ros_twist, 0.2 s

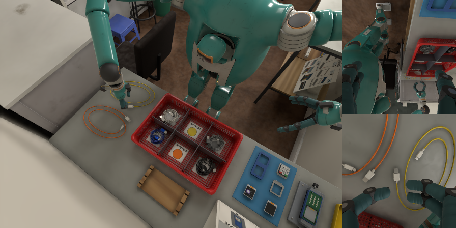R 464 -259 894, -9 -6 -99, -80 -59 11, 25, tips 0 -22 129, 12 19 130, -12 20 130. L 231 368 1041, 1 -64 -77, 100 0 1, 126, tips 0 75 146, 12 -74 146, -12 -73 147. Base. Camera 707 174 1620, -37 -26 -89, -56 83 -1

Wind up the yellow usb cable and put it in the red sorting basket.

right_twist: {linear: {x: -0.001, y: -0.001, z: -0.108}, angular: {x: -0.02, y: -0.02, z: 0.06}}
right_gripper: {position: 0.019}
right_thumb: {thumb_x: 0.000, thumb_y: 0.023, thumb_z: -0.018}
right_index: {index_x: 0.000, index_y: -0.029, index_z: -0.016}
right_middle: {middle_x: 0.000, middle_y: -0.021, middle_z: -0.012}
left_twist: {linear: {x: 0.000, y: 0.000, z: 0.000}, angular: {x: 0.00, y: 0.00, z: 0.00}}
left_gripper: {position: 0.126}
left_thumb: {thumb_x: 0.000, thumb_y: 0.000, thumb_z: 0.000}
left_index: {index_x: 0.000, index_y: 0.000, index_z: 0.000}
left_middle: {middle_x: 0.000, middle_y: 0.000, middle_z: 0.000}
cmd_vel: {linear: {x: 0.000, y: 0.000}, angular: {z: 0.00}}
